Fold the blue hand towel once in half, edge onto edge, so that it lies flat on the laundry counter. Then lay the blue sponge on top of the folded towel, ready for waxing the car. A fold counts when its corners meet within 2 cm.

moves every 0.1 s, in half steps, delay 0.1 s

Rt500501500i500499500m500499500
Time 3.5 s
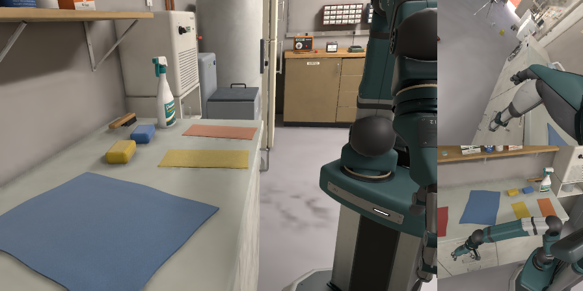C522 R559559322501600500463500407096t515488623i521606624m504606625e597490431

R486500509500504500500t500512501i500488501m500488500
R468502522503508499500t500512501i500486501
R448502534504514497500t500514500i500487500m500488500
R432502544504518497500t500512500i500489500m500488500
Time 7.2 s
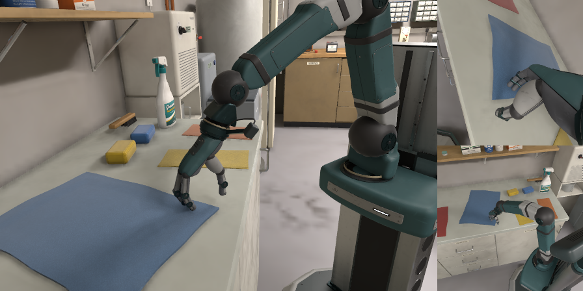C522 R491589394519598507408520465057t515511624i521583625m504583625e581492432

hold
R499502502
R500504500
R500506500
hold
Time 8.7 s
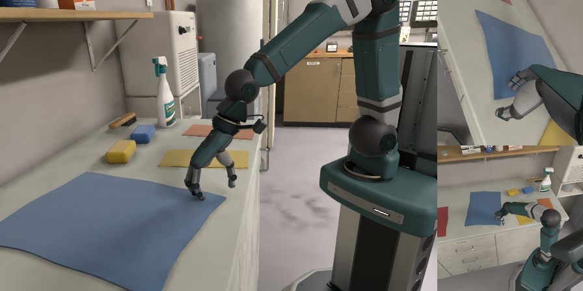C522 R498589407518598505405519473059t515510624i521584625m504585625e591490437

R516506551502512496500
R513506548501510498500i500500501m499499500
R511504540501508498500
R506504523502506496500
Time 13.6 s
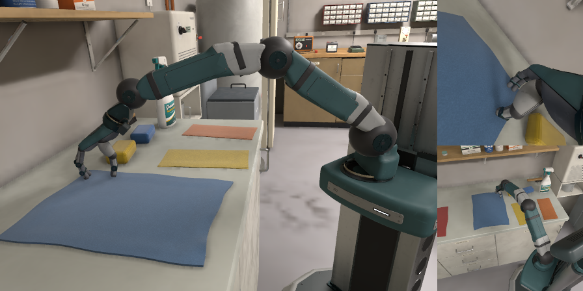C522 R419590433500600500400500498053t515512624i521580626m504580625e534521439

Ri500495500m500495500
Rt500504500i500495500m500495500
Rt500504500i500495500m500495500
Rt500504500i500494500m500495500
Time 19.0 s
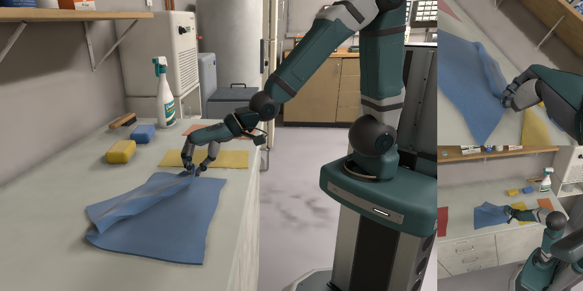C522 R483585422461592495409461489003t517535624i521554626m505552626e594489440

R500496500t498479500i501524500m499526500
R500494500t498477501i500523500m500521500
R500488500t499486500i500514499m500514499
R500470500501500494500t500495500
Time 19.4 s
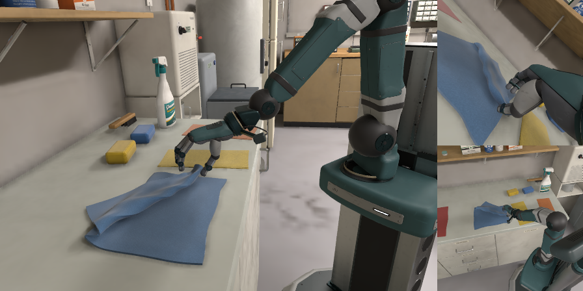C522 R482583422461592495409461489049t515514625i521578625m504578626e596489440

R495452497502500488500i500502500
R471448487502498483500
R445458476502496479500
R425480467503496481500
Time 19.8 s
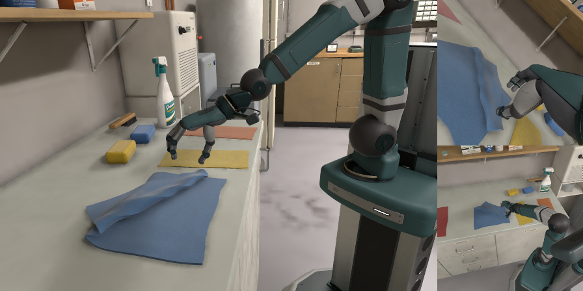C522 R479574421471596496405471488052t515513625i521581625m504581625e598489440

R415498460503494486500
R411506458503494486500
R411508458502496488500
R413508459502496488500
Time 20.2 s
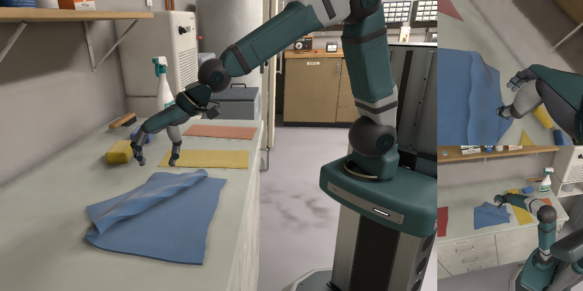C522 R458574411485599497403485483052t515513625i521581625m504581625e574494436

R414508457502496488500
R419508460501496489500
R426508464503496490500
R437506469502498492500
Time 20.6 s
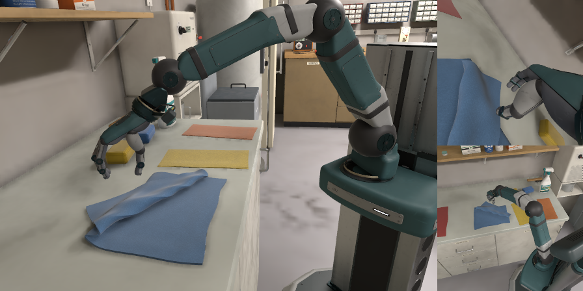C522 R440576403496600499402496479052t515513625i521581625m504581625e554504431

R448504475501498494500
R460502481500498496500
R471502487
R486502493500500500500
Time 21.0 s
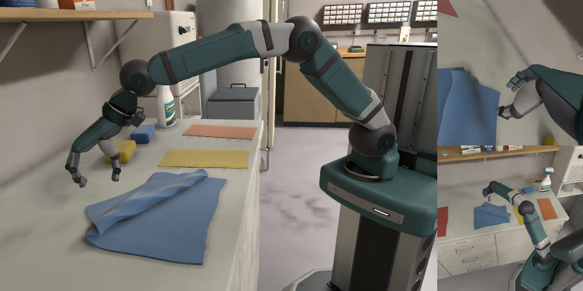C522 R431577399500600500402500478052t515513625i521581625m504581625e544512428

R495500497
R500500500
hold
R500502500500500500500
R498522499502500496500
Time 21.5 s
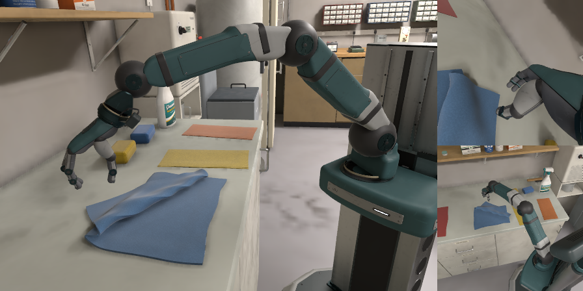C522 R431577398500600500402500478052t515513625i521581625m504581625e544513427

R496544498501500494500
R497552496501500494500
R501548498
R500540500
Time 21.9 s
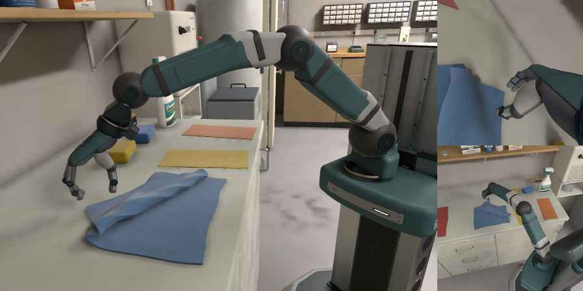C522 R430585398504600501402504478052t515513625i521581625m504581625e541516427

R500530500
R500516500
hold
hold
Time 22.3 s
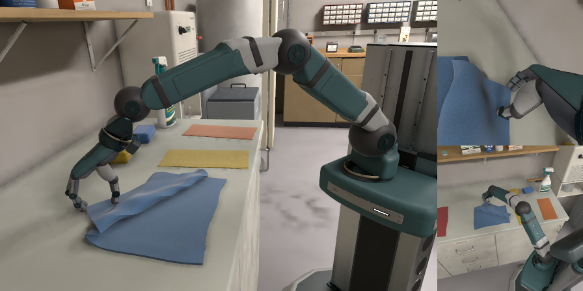C522 R430591398504600501402504478052t515513624i521580625m504581625e540517426

hold
Rt500506500i500495500m500495500
hold
Ri500495500m500495500
Rt500505500i500495500m500495500
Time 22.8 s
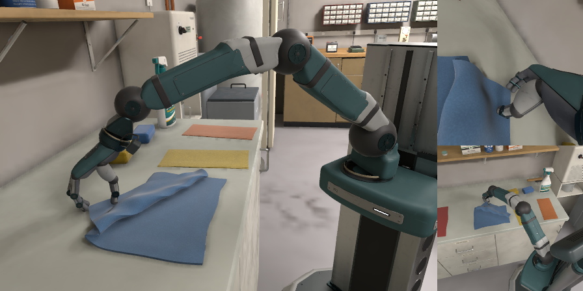C522 R430591398504600501402504478046t515516625i521576625m504576625e540517426

Ri500495500m500495500
Rt501505500i500495500m500495500
Rt501506500i500495500m500495500
Ri500495500m500495500
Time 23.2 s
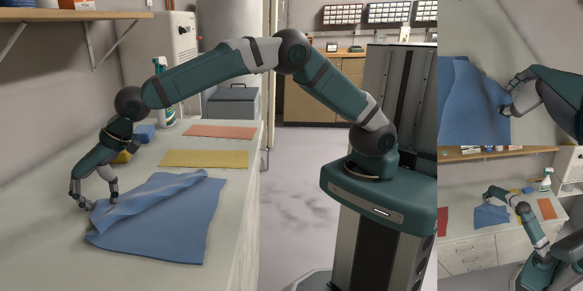C522 R431591398504600501403504478036t515518625i521570625m504569625e540517426

Rt500506499i500495500m500495500
Rt500507499i500495500m500495500
Ri500495500m500495500
Rt501505500i500495500m500495500
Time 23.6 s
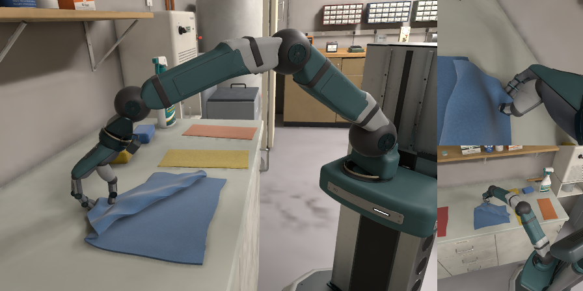C522 R431591398504600501403504478025t514523624i521563625m504563625e540517426

Rt501505500i500495500m500495500
Rt501505500i500495500m500495500
Rt501506500i500494500m500495500
Rt500506500i500494500m500495500
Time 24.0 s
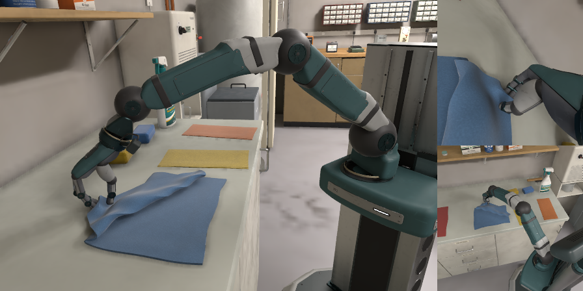C522 R431591398504600501403504478016t515526625i521557626m504557625e540517426

Rt500507500i500494500m500495500
Rt500507499i500494499m500495500
Rt501508500i500494499m500495500
Rt501508500i500495499m500495500
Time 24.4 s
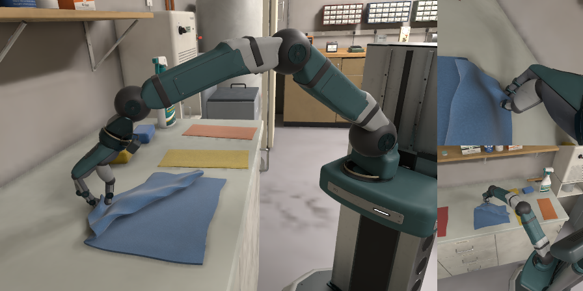C522 R431591398504600501403504478006t514530625i521551626m504551626e540517426

Rt501507499i499497499m500498499
Rt501515496i499491497m501495498
Rt502521493i498487494m501492496
Rt502521493i498486494
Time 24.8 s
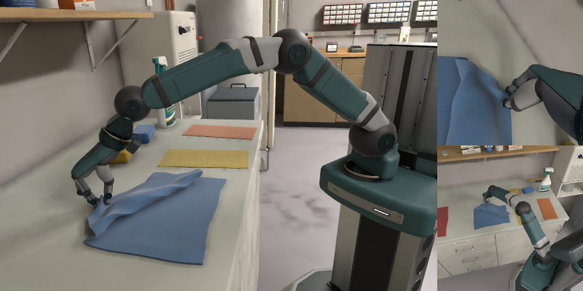C522 R431591398504600501402504478003t514532625i521550625m504550626e540517426

hold
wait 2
R507482495499498502500
R515458488500498504500
R528436481498496508500
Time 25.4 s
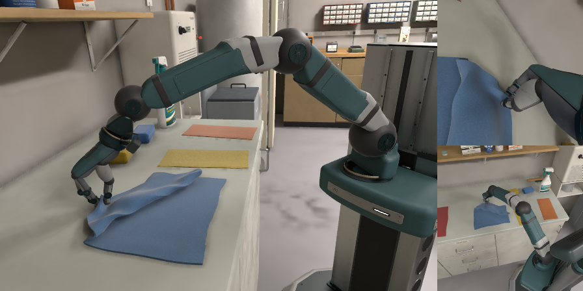C522 R431588397503600501403503477002t513532625i519550625m504549626e542514426

R539426473497494510500
R548428464496492512500
R556436457496490512500
R567452449496488512500
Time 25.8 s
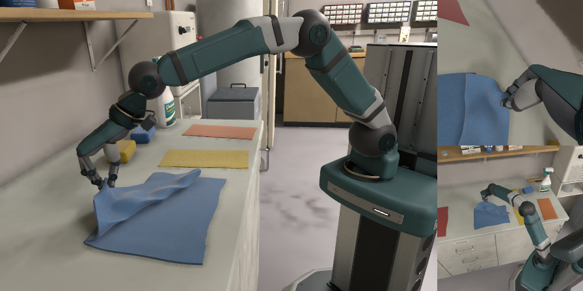C522 R440573390495600498404494473002t514533625i519550625m504549626e555504427

R572468445496486512500
R575484442496486512500
R576498440495486509500
R576514440495486509500
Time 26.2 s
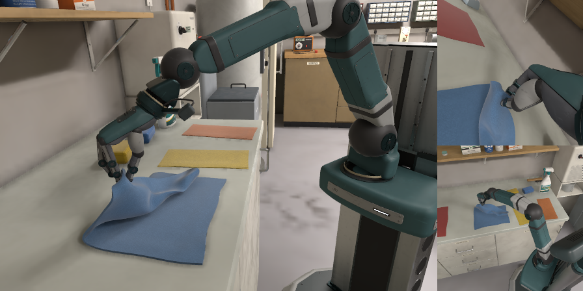C522 R456567379485599495408485463002t514533625i519550625m504549626e569496427

R571528442495486509500
R563542449497486505500
R553552460498490504500
R540550467496492503500
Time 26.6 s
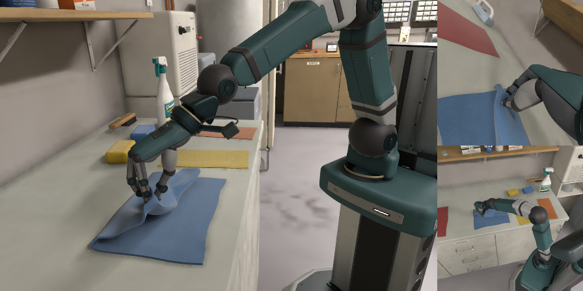C522 R470574368481598490414478454002t514533625i519550625m504549626e575494427

R533544472496494503500
R525536479499494502500
R519526485499496502500
R511512492
